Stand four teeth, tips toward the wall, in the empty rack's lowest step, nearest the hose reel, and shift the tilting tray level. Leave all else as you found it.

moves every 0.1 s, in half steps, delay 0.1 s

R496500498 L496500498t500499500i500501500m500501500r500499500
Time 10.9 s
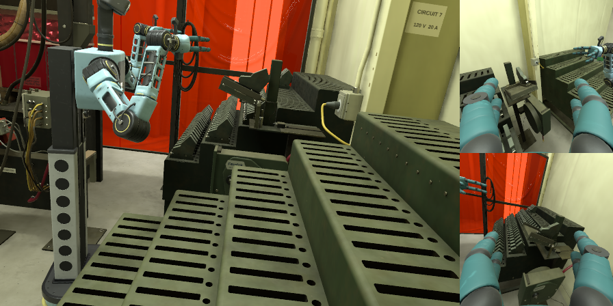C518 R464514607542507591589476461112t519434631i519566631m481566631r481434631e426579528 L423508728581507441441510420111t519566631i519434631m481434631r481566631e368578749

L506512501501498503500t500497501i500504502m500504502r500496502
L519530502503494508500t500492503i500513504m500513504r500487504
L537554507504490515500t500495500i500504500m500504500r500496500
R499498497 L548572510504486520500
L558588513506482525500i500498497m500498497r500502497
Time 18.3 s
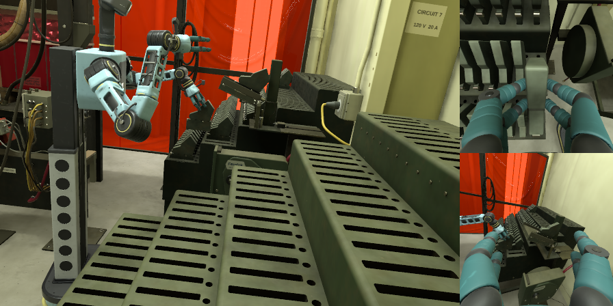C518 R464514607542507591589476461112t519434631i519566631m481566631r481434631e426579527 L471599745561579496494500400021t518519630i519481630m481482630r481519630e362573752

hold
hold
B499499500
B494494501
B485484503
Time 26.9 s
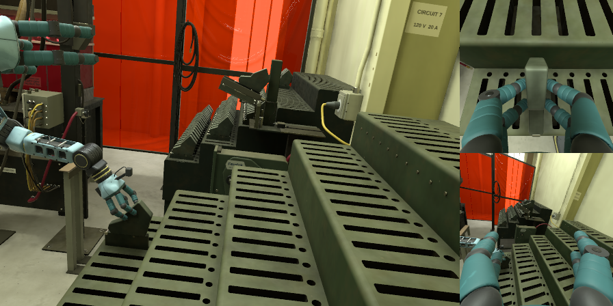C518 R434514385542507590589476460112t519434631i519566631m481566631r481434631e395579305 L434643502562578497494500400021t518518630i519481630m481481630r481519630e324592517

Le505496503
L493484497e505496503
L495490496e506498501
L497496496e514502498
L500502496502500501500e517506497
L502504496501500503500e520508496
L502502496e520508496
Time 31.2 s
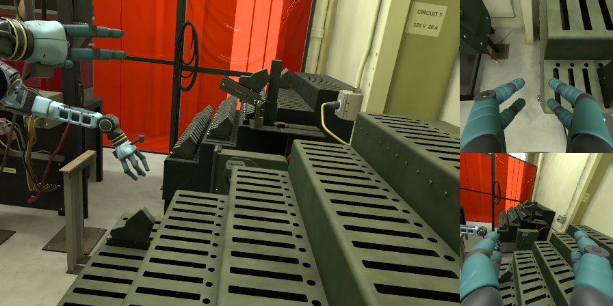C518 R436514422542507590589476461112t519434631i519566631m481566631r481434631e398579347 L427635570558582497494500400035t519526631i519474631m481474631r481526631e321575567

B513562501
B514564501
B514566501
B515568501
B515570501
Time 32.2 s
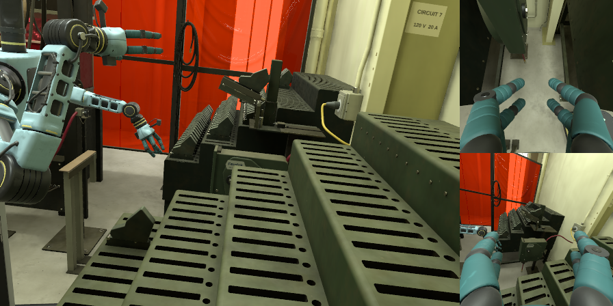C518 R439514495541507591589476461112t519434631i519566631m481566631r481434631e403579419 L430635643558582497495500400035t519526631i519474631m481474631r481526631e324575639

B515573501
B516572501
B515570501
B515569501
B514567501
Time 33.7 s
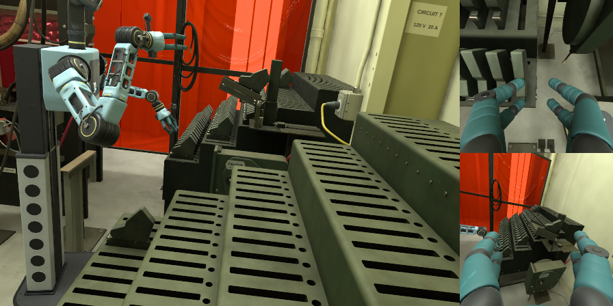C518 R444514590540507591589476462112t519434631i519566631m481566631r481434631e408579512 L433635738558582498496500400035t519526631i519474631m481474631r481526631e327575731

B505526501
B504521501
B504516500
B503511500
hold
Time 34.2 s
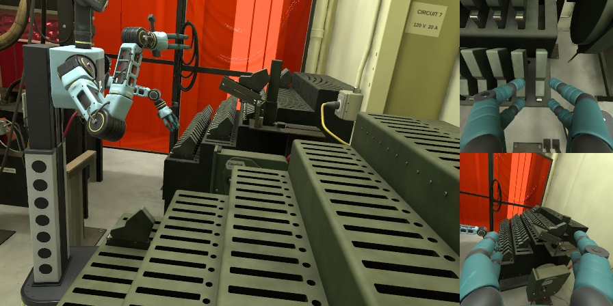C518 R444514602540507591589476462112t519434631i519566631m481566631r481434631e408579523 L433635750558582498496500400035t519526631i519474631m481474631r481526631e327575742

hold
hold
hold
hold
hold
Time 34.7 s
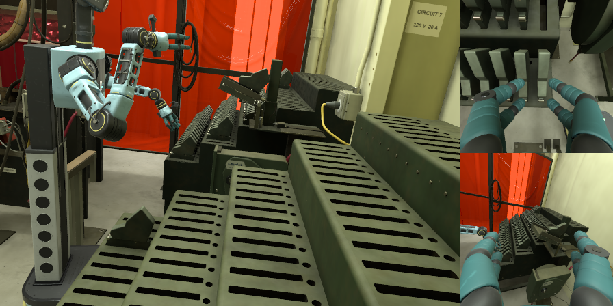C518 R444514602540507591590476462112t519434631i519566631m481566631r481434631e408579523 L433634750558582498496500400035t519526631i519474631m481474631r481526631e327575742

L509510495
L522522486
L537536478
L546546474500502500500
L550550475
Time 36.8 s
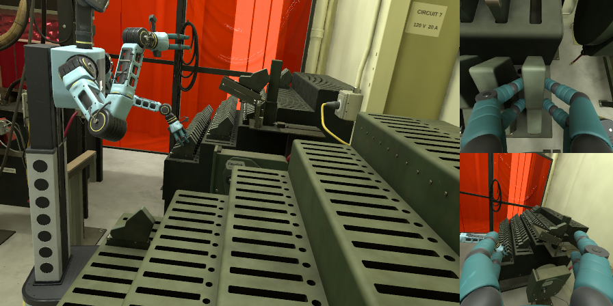C518 R445514603540507591590476462112t519434631i519566631m481566631r481434631e408579523 L450654745557582497495500400021t519515630i519478631m481478631r481515631e345590736

L498476499
L498470499
L498460499
L497446496
L495430496
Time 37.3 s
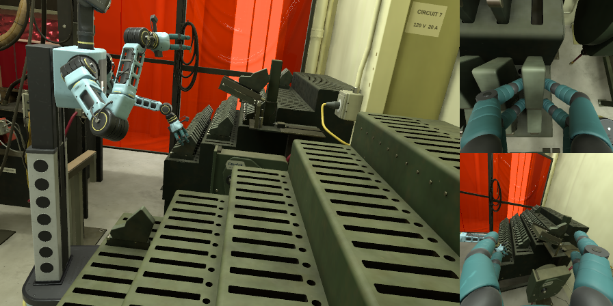C518 R445514604540508591590476462112t519434631i519566631m481566631r481434631e408579523 L450652745556583497495499400021t519515630i519478631m481478631r481515631e344588737

L494422495
L488398492
L486394482502500496500
L480402464500500496500
L471424437501500494500
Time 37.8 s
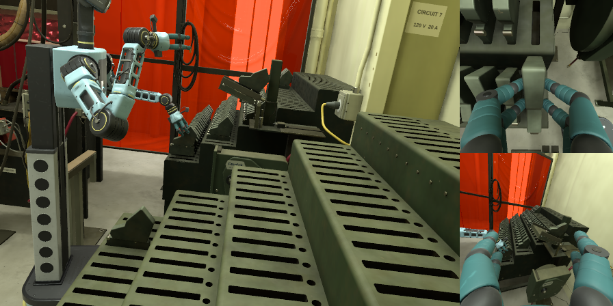C518 R445514604540507591590476462112t519434631i519566631m481566631r481434631e408579523 L449636743557582497496500400021t519515630i519478631m481478631r481515631e340582741

L466442423499500493500
L466454423499498493500
L473466436
L479474452500500496500e490506493
L486480469e497504496
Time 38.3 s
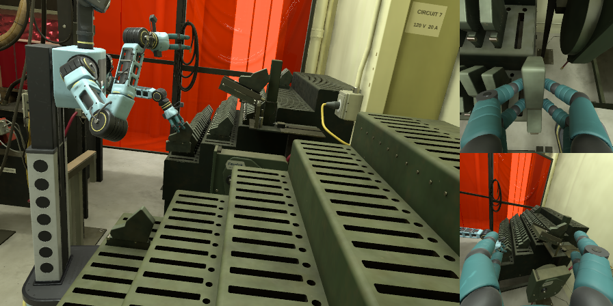C518 R445514603540507591590476462112t519434631i519566631m481566631r481434631e408579523 L444630729560580497497499400021t519515630i519478631m481478631r481515631e334581740

L490480484502500496500e501500498
Le501494503
Le505494504
Le505496504
Le505496503
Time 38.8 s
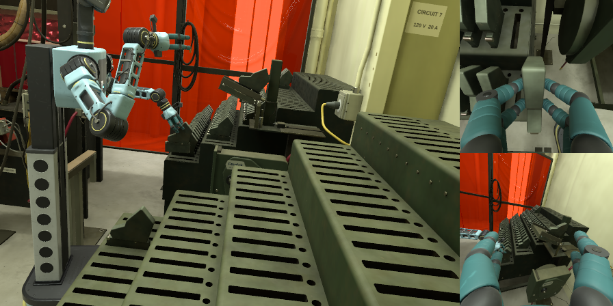C518 R445514603540507591590476462112t519434631i519566631m481566631r481434631e408579523 L443630728561579497497499400021t519515630i519478631m481478631r481515631e333582740

Le505498503
Le505498503
Le505498503 B500499500
Le505498503 B499495500
Le505498503 B497489500
Le505498503 B496482500
L492480489e506498501 B495476499
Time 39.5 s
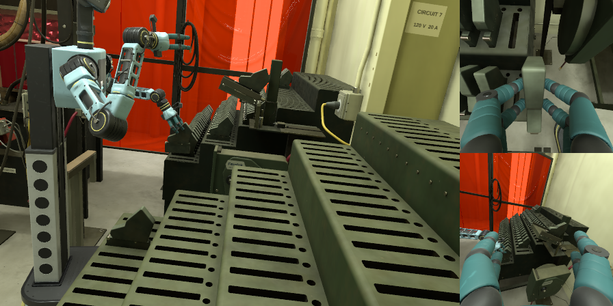C518 R445514600540508591590476462112t519434631i519566631m481566631r481434631e408579519 L443631724561579497497499400021t519515630i519478631m481478631r481515631e333582736

Le505496503 B493471499
B492465499
B491460499
B490455499
B488450499
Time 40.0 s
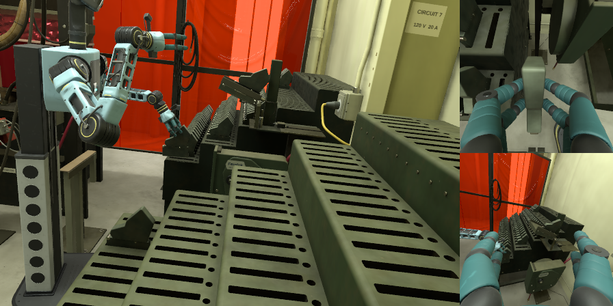C518 R444514580541508591589476462112t519434631i519566631m481566631r481434631e406579500 L443631705561579497496499400021t519515630i519478631m481478631r481515631e333582717

B487445499
B486441499
B485437499
B485434499
B484431499
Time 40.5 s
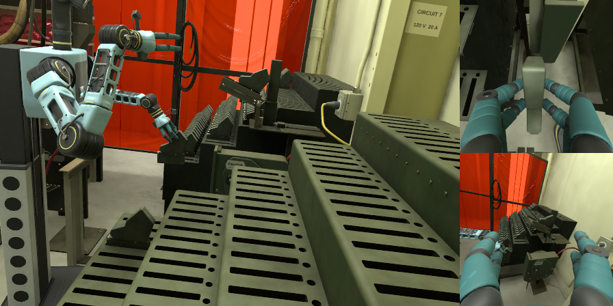C518 R442514548541507591589476462112t519434631i519566631m481566631r481434631e404579468 L441631673561579497496499400021t519515630i519478631m481478631r481515631e331582685

B484429498
B483427498
B483425498
B482424499
B482424499
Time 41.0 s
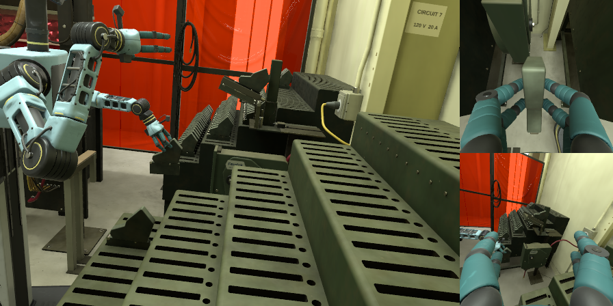C518 R439514509541507591589476461112t519434631i519566631m481566631r481434631e401579429 L439631633561579497495499400021t519515630i519478631m481478631r481515631e330582647

B482424499
B483424498
L493482497 B483425498
B483427499
B483429499
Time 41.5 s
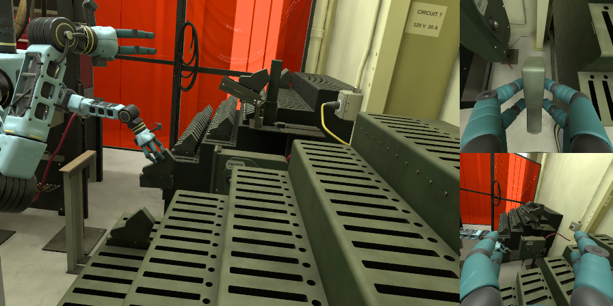C518 R437514469542507591589476461112t519434631i519566631m481566631r481434631e398579389 L437631593561579496495499400021t519515630i519478631m481478631r481515631e328582607

B484431499
B485434498
B486438499
B486441499
B487445499
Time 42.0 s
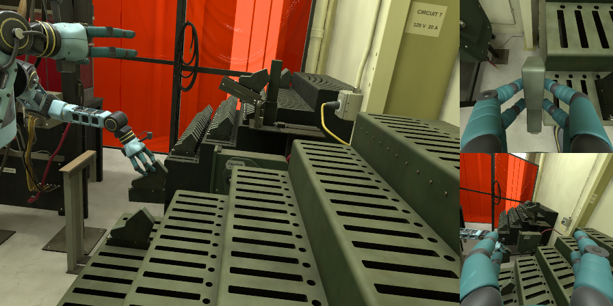C518 R434514434542507590589476460112t519434631i519566631m481566631r481434631e396579354 L435631558561579496495499400021t519515630i519478631m481478631r481515631e325582573

B488450499
B490455499
B491460499
B492466499
B493471500
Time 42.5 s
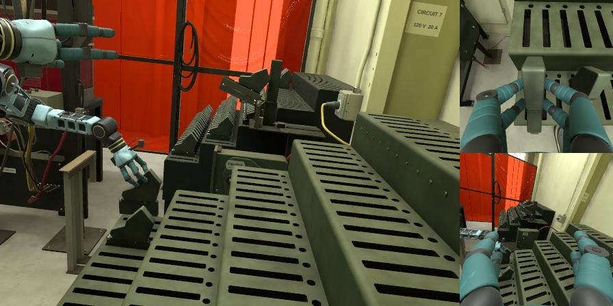C518 R432514410543507590589476460112t519434631i519566631m481566631r481434631e393579331 L434631535561579496494499400021t519515630i519478631m481478631r481515631e324582550

B495477500
B496483500
B497489500
hold
hold
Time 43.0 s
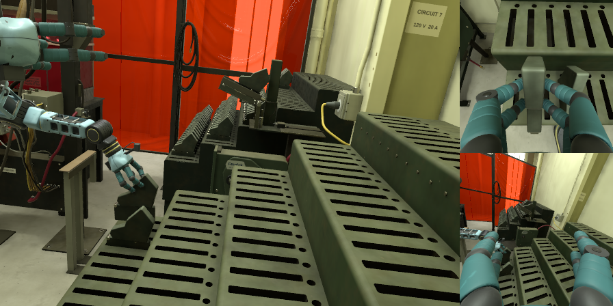C518 R431514402543507590589476460112t519434631i519566631m481566631r481434631e393579323 L433630527561579496494499400021t519515630i519478631m481478631r481515631e323582542

hold
hold
hold
hold
hold
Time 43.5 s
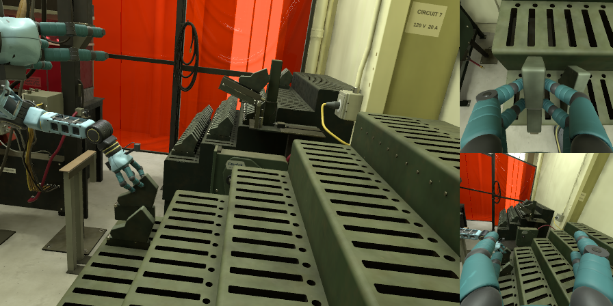C518 R432514403543507590589476460112t519434631i519566631m481566631r481434631e393579323 L433631527561579496494499400021t519515630i519478631m481478631r481515631e323582542

hold
hold
L493480483
L497478465502500501500
L500476445
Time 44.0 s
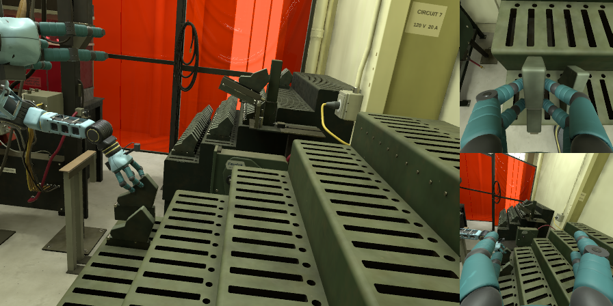C518 R432514403543508590589476460112t519434631i519566631m481566631r481434631e393579323 L433631525560580496494499400021t519515630i519478631m481478631r481515631e324583542

L505476434504498502500
L504484442
L500494458502500501500
L495500478
L494500490
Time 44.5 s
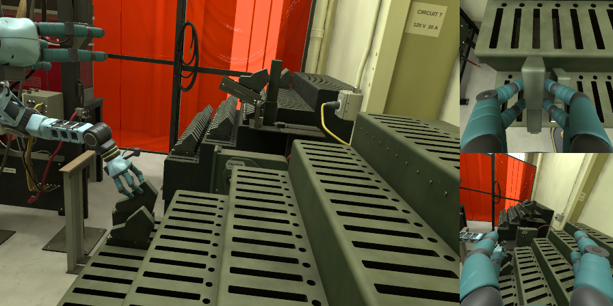C518 R432514402543507590589476460112t519434631i519566631m481566631r481434631e393579323 L435632515559581497495500400021t519515630i519478631m481478631r481515631e328588538

hold
L491486496
hold
hold
hold
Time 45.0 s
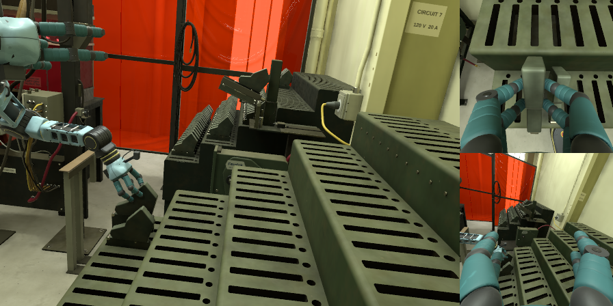C518 R432514403543507590589476460112t519434631i519566631m481566631r481434631e393579323 L435633515559581497495500400021t519515630i519478631m481478631r481515631e328589538

hold
L491478496
hold
L492478494
hold
hold
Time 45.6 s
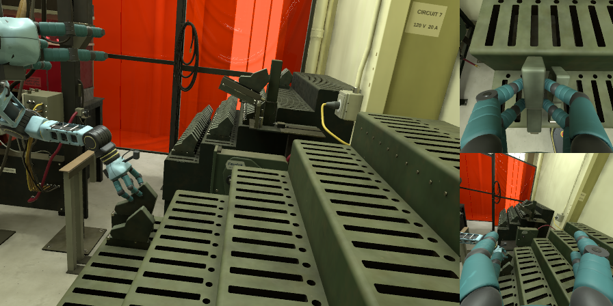C518 R431514403543507590589476460112t519434631i519566631m481566631r481434631e393579323 L435633515559581497495500400021t519515630i519478631m481478631r481515631e328589538

hold
L494498499
L497514501503498499500
L496524500
L495518497
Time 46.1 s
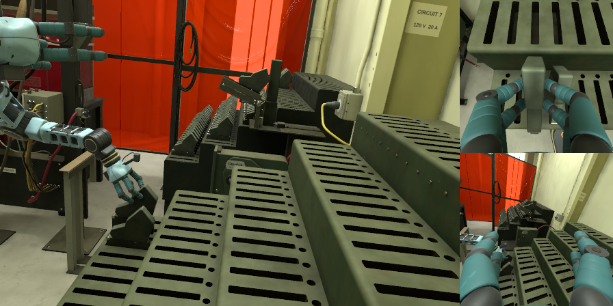C518 R431514403543507590589476460112t519434631i519566631m481566631r481434631e393579323 L435637515559581498495501400021t519515630i519478631m481478631r481515631e329591536

L488508497
L485502495
L485500495
L489498495
L493492497
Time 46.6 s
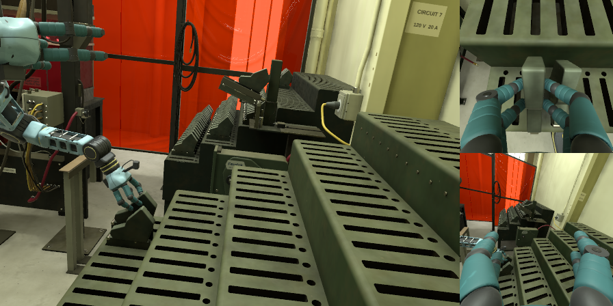C518 R431514403543507590589476460112t519434631i519566631m481566631r481434631e393579323 L434643515559581498495501400021t519515630i519478631m481478631r481515631e327592535

hold
hold
hold
hold
L495488497
L497496496500500500500
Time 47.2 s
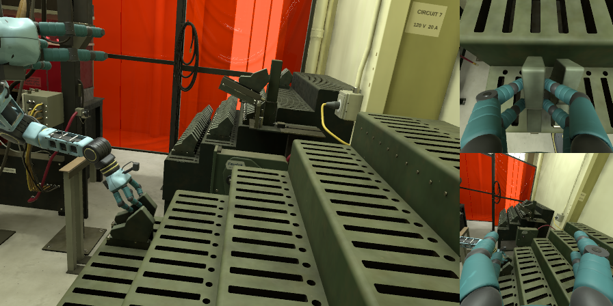C518 R431514403543507590589476460112t519434631i519566631m481566631r481434631e393579323 L435644516559581498495501400021t519515630i519478631m481478631r481515631e328592535

L502504496501500503500
L502506496
L502504496501500503500
L502514496501500503500t500477488i500535482m500535482r500467480
L502504496t500492497i500513496m500513496r500488495
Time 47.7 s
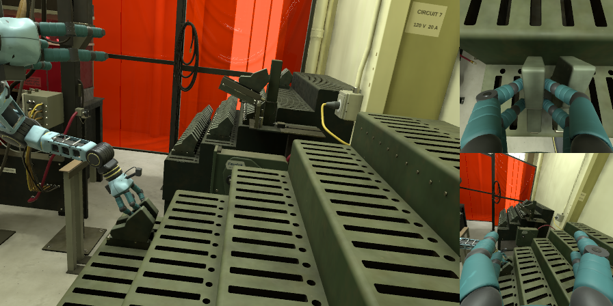C518 R432514403543507590589476460112t519434631i519566631m481566631r481434631e393579323 L437648516557582498495500400021t519515630i519478631m481478631r481515631e330594533

Lt500501500i500499500m500499500r500501500
L495498497t500503500i500497500m500497500r500503500
L492496498t500505500i500496500m500496500r500505500
L485484499t500509500i500494500m500495500r500510500
L473470500m500495500e483476521
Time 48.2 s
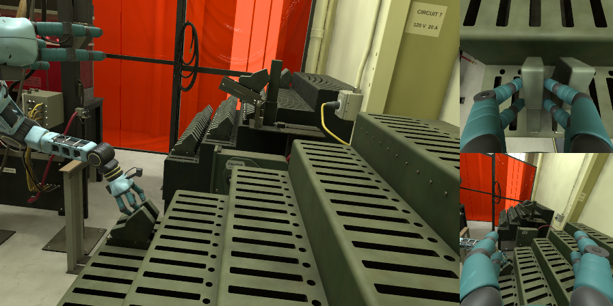C518 R431514402542507590589476460112t519434631i519566631m481566631r481434631e393579323 L436647515557582498495501400035t519523631i519472631m481472631r481523631e330594533

L462450501i500499500m500499500r500505500
L456438508i500503500m500503500
L462432533500502500500
L472438562498502499500
L476460595499502497500
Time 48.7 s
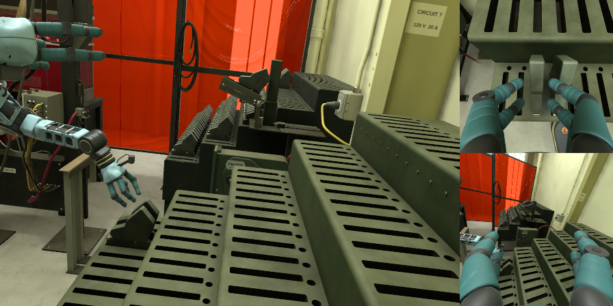C518 R431514402542507590589476460112t519434631i519566631m481566631r481434631e393579323 L429635520557582498495501400037t519526631i519473631m481474631r481526631e323584541

L475486617
L470502626
L472508622501500498500
L474506608
L479506590501500498500t500500501
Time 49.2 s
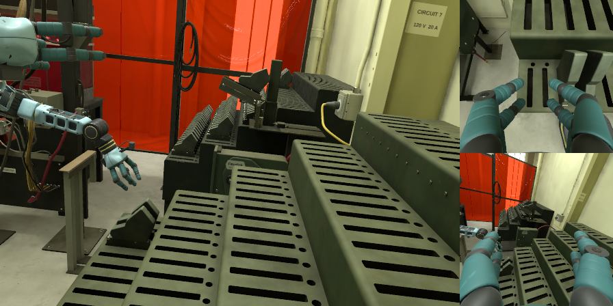C518 R431514402542507590589476460112t519434631i519566631m481566631r481434631e393579323 L423634545559581496494500400036t519526631i519473631m481474631r481526631e316573545

L482504565
L488502543
L493500523
hold
hold
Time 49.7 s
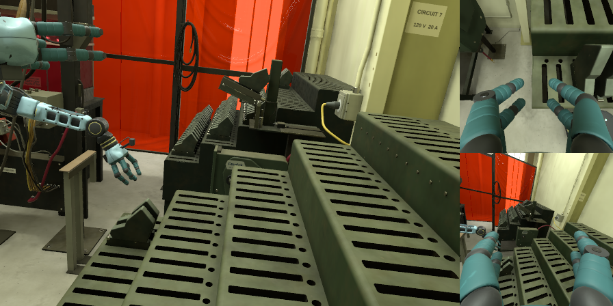C518 R431514402543507590589476460112t519434631i519566631m481566631r481434631e393579323 L421635554559581497494500400036t519526631i519473631m481474631r481526631e315573545

hold
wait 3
L498502499
L500502500
hold
hold
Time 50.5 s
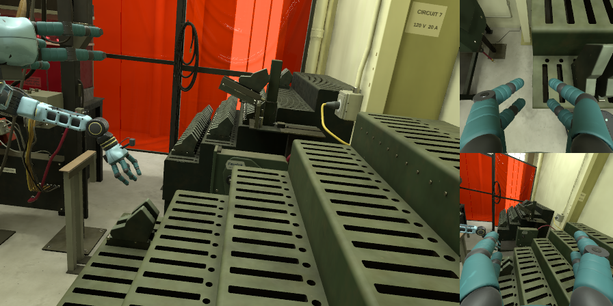C518 R431514402543507590589476460112t519434631i519566631m481566631r481434631e393579323 L421636555559581497494500400036t519526631i519473631m481474631r481526631e315573545

hold
hold
B501502500
B502506500
B503512500
B504518500
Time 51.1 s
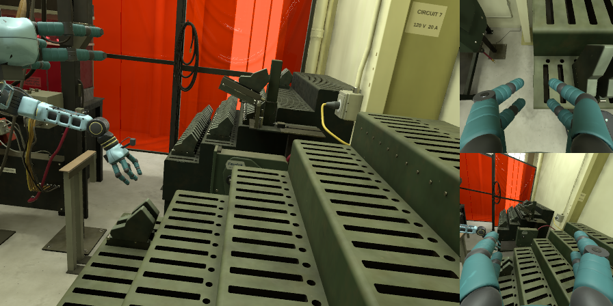C518 R431514403543507590589476460112t519434631i519566631m481566631r481434631e393579326 L422635556559581497494501400036t519526631i519473631m481474631r481526631e316573547

B505523500
B507527500
B508532500
B509537500
B510542500
